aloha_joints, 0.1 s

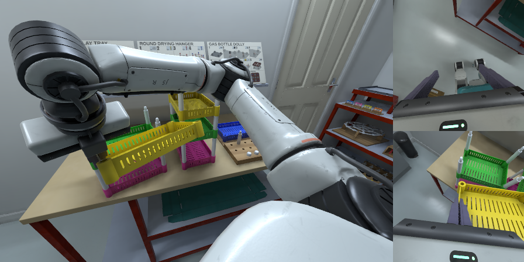R joints 111 34 -83 116 -98 99 87, 478 -127 293, 52 -8 -85, -13 -99 1, 3. L joints 101 36 -71 130 -66 103 -81, 281 117 232, 0 0 -100, 0 -100 0, 128. Torso joints 355. Base. Head -51 30. Camera 128 -70 529, 55 -67 -50, -77 -63 0
[1.765, 0.625, -1.243, 2.272, -1.158, 1.796, -1.421, 1.00, 1.943, 0.597, -1.448, 2.021, -1.703, 1.731, 1.517, 0.02, 0.355, 0.000, 0.000, 0.000, -0.884, 0.523]

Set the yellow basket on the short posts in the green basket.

[1.764, 0.626, -1.243, 2.272, -1.157, 1.795, -1.422, 1.00, 1.965, 0.567, -1.449, 1.897, -1.774, 1.709, 1.412, 0.00, 0.355, 0.000, 0.000, 0.000, -0.884, 0.523]
